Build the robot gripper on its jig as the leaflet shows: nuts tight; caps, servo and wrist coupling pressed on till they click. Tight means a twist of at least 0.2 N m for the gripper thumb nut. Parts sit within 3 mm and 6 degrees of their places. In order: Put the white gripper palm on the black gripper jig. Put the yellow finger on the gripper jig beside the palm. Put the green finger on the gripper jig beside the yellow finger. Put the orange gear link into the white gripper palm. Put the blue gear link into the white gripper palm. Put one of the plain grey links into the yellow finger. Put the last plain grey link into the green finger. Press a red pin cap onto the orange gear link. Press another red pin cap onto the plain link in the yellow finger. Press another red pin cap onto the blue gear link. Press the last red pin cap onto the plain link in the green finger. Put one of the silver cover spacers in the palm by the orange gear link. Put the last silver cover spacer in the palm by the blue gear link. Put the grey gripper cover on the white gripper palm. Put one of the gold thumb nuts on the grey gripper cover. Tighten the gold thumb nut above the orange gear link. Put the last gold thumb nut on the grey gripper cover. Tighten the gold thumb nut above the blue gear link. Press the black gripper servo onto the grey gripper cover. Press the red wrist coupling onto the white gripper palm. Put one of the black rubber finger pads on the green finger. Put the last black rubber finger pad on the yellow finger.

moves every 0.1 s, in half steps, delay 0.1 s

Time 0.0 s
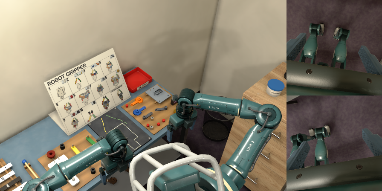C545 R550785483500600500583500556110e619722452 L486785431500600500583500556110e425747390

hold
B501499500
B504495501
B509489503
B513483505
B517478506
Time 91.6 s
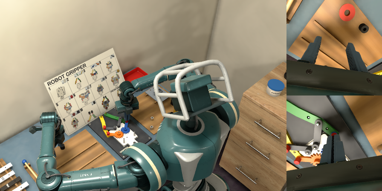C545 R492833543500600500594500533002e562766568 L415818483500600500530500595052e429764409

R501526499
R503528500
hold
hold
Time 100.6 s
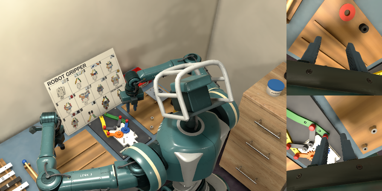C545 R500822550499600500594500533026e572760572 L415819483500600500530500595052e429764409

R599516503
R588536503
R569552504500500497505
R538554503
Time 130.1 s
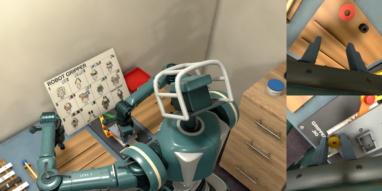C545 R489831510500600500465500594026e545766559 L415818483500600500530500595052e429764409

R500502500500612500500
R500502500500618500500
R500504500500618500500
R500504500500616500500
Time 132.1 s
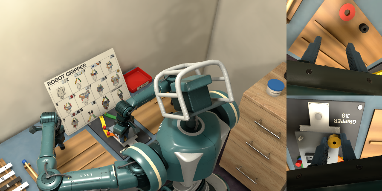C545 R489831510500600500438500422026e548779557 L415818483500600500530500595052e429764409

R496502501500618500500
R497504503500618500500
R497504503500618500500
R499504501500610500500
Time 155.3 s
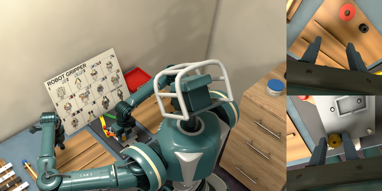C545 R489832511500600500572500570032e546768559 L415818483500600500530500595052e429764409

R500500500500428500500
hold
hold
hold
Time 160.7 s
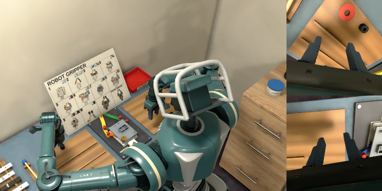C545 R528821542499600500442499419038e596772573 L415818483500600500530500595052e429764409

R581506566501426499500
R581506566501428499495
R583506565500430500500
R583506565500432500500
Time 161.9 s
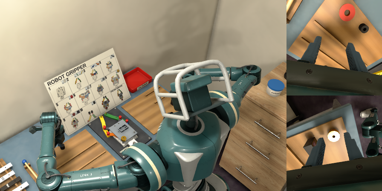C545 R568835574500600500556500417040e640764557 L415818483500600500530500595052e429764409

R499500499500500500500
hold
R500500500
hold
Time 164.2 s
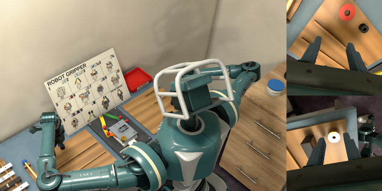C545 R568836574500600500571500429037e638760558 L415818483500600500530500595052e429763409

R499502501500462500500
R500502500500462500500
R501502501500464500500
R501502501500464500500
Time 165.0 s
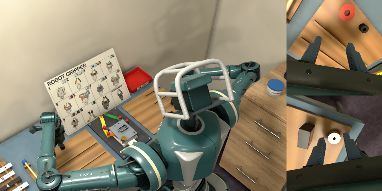C545 R568837574500600500597500476037e638760558 L415818483500600500530500595052e429763409

R501502501500464500500
R500502500500464500500
R500502500500464500500
R500502500500464500500
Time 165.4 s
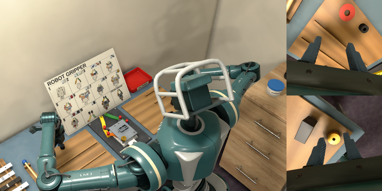C545 R568837574500600500600500502037e638760558 L415818483500600500530500595052e429763409

R500504500500464500500
R500506500500466500500
R500512500500476500500
R500518500500488500500
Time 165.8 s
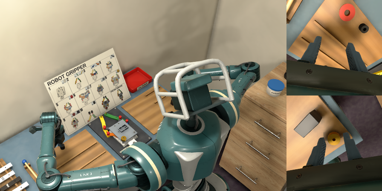C545 R568838574500600500596500528037e638761558 L415818483500600500530500595052e429763409

R500514500500496500500
hold
hold
R500500497500500500477
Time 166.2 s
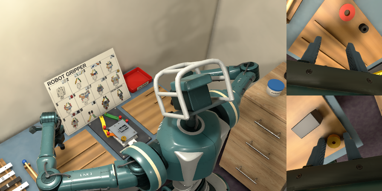C545 R568841574500600500594500533037e638761559 L415818483500600500530500595052e429763409

hold
R500500500
hold
hold
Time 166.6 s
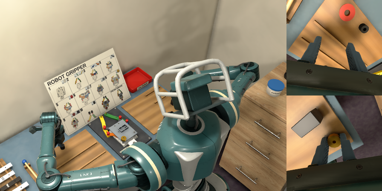C545 R568841574500600500594500533024e638761559 L415818483500600500530500595052e429763409

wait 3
R500482500
R500460500
R493432496500496500500
R482418487500490500500
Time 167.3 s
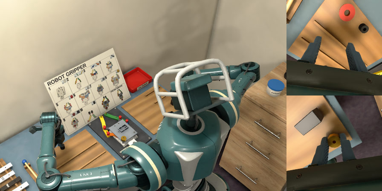C545 R568837574500600500594500533024e639760558 L415818483500600500530500595052e429763409

R454434466500474500500
R431462447499460499500
R416484436499448499500
R413492434500442500500e412494550
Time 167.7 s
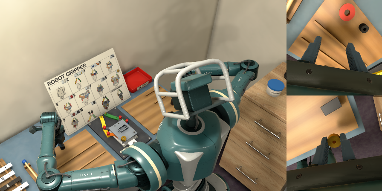C545 R560824568500600500587500549024e634759562 L415818483500600500530500595052e429763409

R413498434500438500500e407494547
R414500435499434501500e400496536
R414500435499432501500e394498531
R414498435499432501500e386496522
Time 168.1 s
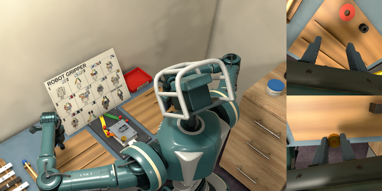C545 R542823554501600500557499582024e614758571 L415818483500600500530500595052e429763409

R416498434500432500500e386498516
R419498431500432500500e384500505
R417502429499436501500e384502496
R415504429499440501500e382504485
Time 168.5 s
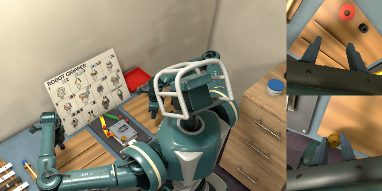C545 R524823539501600500510500599024e589757574 L415818483500600500530500595052e429763409

R414506432500446503500e386504478
R420510438501454501500
R442516456500468500500
R465522475499482501500
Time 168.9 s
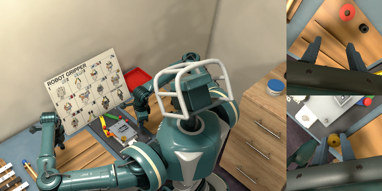C545 R506824525501600501471500596024e566758570 L415818483500600500530500595052e429763409

R486518491499492501500
hold
hold
R500500500
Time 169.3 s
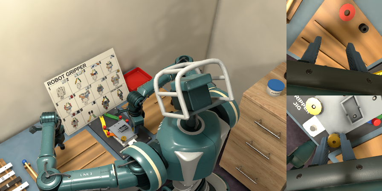C545 R502827522501600500462500593024e560761567 L415818483500600500530500595052e429763409

hold
R499504501
R497508503501502501500
R497514503
R499514501500500500500
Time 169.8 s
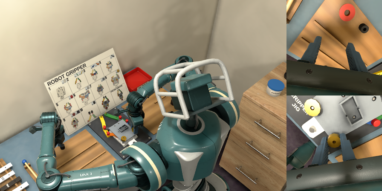C545 R501829522500600501463499593024e560761567 L415818483500600500530500595052e429763409

R500510500
hold
hold
R500498500
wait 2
R500504500
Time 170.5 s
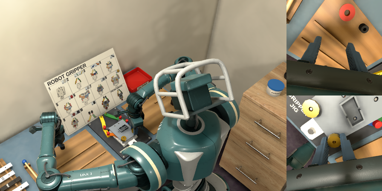C545 R501830522500600500463500593024e560762567 L415818483500600500530500595052e429763409

R500508500500508500500
R500508500500546500500
R499502501500590500500
R500502500500612500500
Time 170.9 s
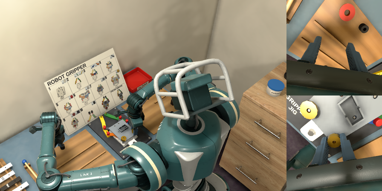C545 R501831522500600500475500597024e560763567 L415818483500600500530500595052e429763409

R500502500500618500500
R500502500500618500500
R500502500500618500500
R500502500500616500500e504508502
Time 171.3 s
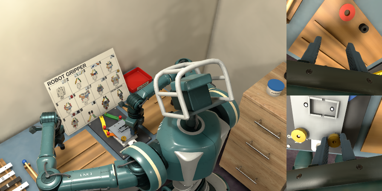C545 R502831522500600500555500584024e560765567 L415818483500600500530500595052e429763409

R500502500500616500500
R500502500500616500500
R500502500500618500500
R500502500500618500500
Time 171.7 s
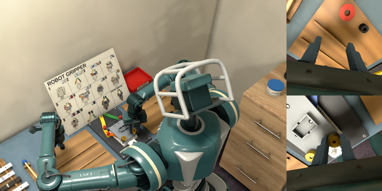C545 R502831522500600500599500515024e561767567 L415818483500600500530500595052e429763409

R500502500500616500500
R500502500500616500500
R500502500500618500500e503508500
R500502500500618500500
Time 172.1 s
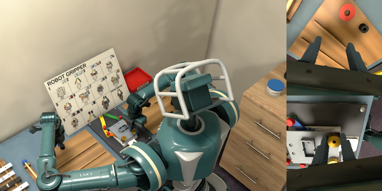C545 R501831522500600500577500436024e561770567 L415818483500600500530500595052e429763409

R500504500500616500500
R500504500500616500500
R499504501500618500500
R499504501500618500500
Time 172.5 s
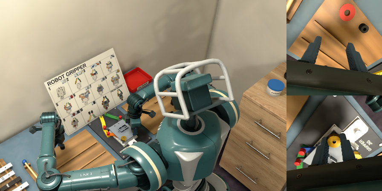C545 R501831522500600500503500400024e562773567 L415818483500600500530500595052e429763409

R499504501501616501500
R499504501500616500500
R500502500500618500500
R499502501500618500500
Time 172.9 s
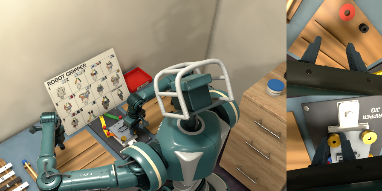C545 R501831522500600500427500431024e562776566 L415818483500600500530500595052e429763409

R499502501500616500500
R499502501500616500500
R499502501500610500500e497512494
R500502500500570500500
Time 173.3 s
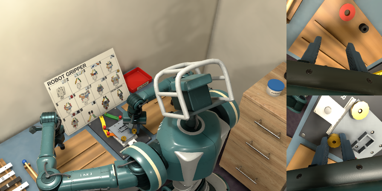C545 R501831522500600500400500509024e563781565 L415818483500600500530500595052e429763409

R499502501500528500500
hold
hold
R499502501500498500515
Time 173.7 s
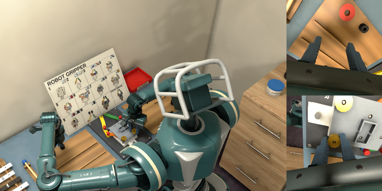C545 R501831522500600500408500540024e563781565 L415818483500600500530500595052e429763409

R499502501500498500508
R500502500
hold
R501500499500492500500
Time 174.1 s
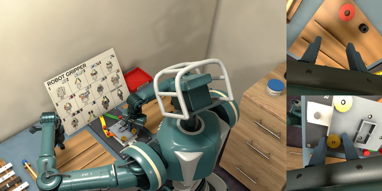C545 R501832522500600500408500540032e563782565 L415818483500600500530500595052e429763409

R500500500500454500500
R500500500500410500500
R499498501500388500500
R500500500500384500500
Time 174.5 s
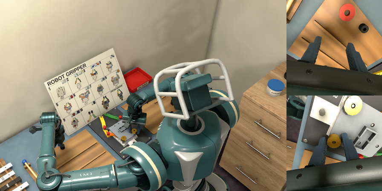C545 R501832522500600500400500508032e563780565 L415818483500600500530500595052e429763409

R500500500500384500500
R501500499500382500500
R500498500500382500500
R500500500500384500500
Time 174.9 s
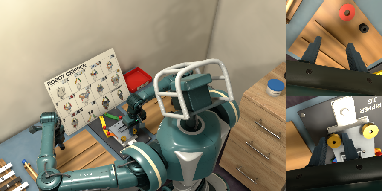C545 R501832522500600500428500431032e562776566 L415818483500600500530500595052e429763409

R499500501500384500500
R499500501500384500500
R500500500500384500500
R500498500500384500500
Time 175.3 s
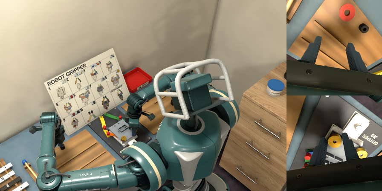C545 R501832522500600500504500400032e562773567 L415818483500600500530500595052e429763409

R500500500500382500500
R500500500500382500500
R500500500500384500500
R501500499499384499500
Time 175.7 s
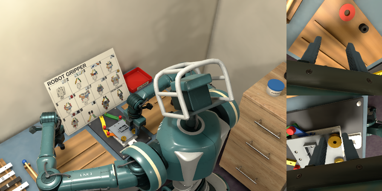C545 R501831522500600500577500437032e561770567 L415818483500600500530500595052e429763409

R500500500499382499500
R499498501500382500500e496478501
R500498500500384500500
R499498499500384500500
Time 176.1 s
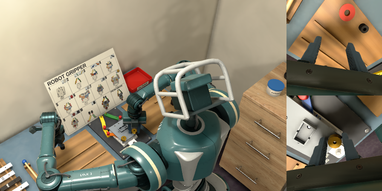C545 R501831522500600500599500516032e561767567 L415818483500600500530500595052e429763409

R500500500500384500500
R500500500500384500500
R500500500500382500500
R500500500500382500500
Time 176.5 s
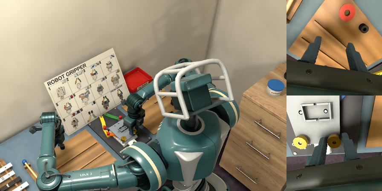C545 R501831522500600500554500584032e560764567 L415818483500600500530500595052e429763409

R500500500500384500500
R500500500501392499482
R500500500501430499500
R501500501500472500500
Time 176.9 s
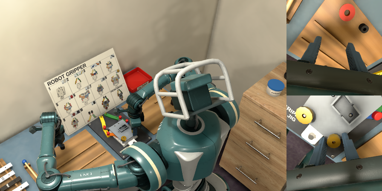C545 R501831522500600500474500597031e560763567 L415818483500600500530500595052e429763409

hold
R500500500500508500500
R500500500500548500500
R500500500500590500500
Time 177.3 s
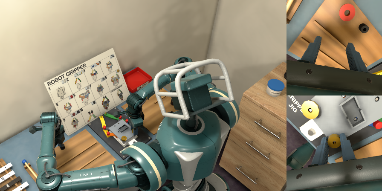C545 R501831522500600501464500593024e560763567 L415818483500600500530500595052e429763409

R500500500500612500500
R500500500500616500500
R500500500500618500500
R500500500500618500500e504506502
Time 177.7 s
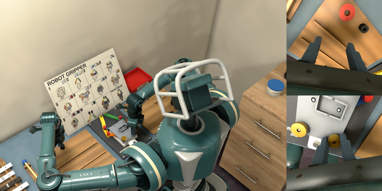C545 R501831522501600500535499594024e560765567 L415818483500600500530500595052e429763409

R499500499500618500500
R499500499500616500500
R499500499501616501500
R500500500501616501500
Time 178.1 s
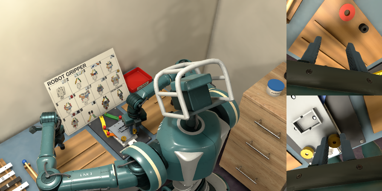C545 R501831522501600500594499535024e561767567 L415818483500600500530500595052e429763409

R500500500500618500500
R499500499500618500500
R497500500501616501500
R497502500501616501500e503510500
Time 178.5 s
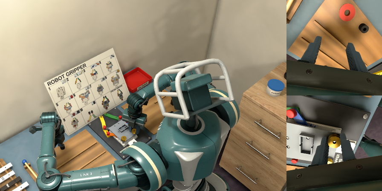C545 R502831522500600499588499453024e561769567 L415818483500600500530500595052e429763409

R497502500500618500500
R497502500500618500500
R497502500501616501500
R497502500501616501500
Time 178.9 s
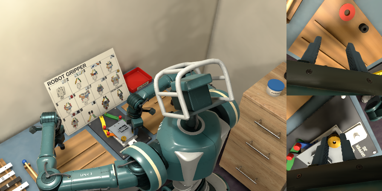C545 R502831522500600500523500403024e562772567 L415818483500600500530500595052e429763409

R499502501500618500500
R499502501500618500500e500512497
R497502503500616500500
R497502503501616499500
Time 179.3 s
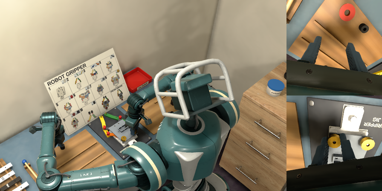C545 R502831522500600500443500418024e562775566 L415818483500600500530500595052e429763409

R497502503501618499500
R498502504500618500500
R500502503500618500500
R500502503501610499500
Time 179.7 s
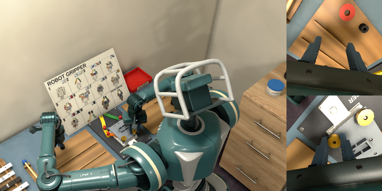C545 R501831522500600500401500488024e563779565 L415818483500600500530500595052e429763409

R499502501501570499500
R499502501500528500500
hold
hold
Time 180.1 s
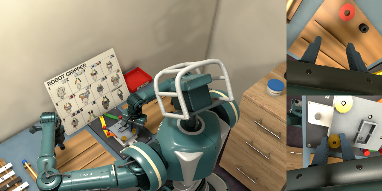C545 R501831522500600500408500540024e563782565 L415818483500600500530500595052e429763409

R500502500500498500515
R500502500500498500508
hold
R500500500
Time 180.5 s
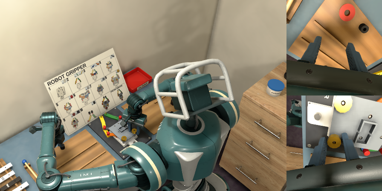C545 R501832522500600501408500540035e563782565 L415818483500600500530500595052e429763409

R500500500500492500500
R500500500500454500500
R500500500500410500500
R500500500500388500500
